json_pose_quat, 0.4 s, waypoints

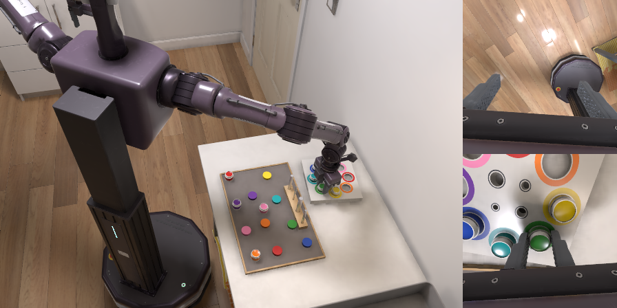R 271 -639 41, 0 0 -100, -72 -69 1, 31. L 437 421 342, 0 0 -100, 0 -100 0, 110. Base. Camera -688 -643 1302, 59 23 -77, 38 -92 2
{"right": {"position": [0.271, -0.639, 0.041], "rotation": [0.002, 0.920, -0.393, -0.001], "gripper": 0.031}, "left": {"position": [0.437, 0.421, 0.342], "rotation": [0.000, 1.000, 0.000, -0.001], "gripper": 0.110}, "base": [0.000, 0.000, 0.000]}

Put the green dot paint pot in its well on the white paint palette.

{"right": {"position": [0.272, -0.639, 0.042], "rotation": [-0.001, 0.920, -0.392, 0.001], "gripper": 0.046}, "left": {"position": [0.436, 0.421, 0.342], "rotation": [0.000, 1.000, 0.000, 0.000]}}
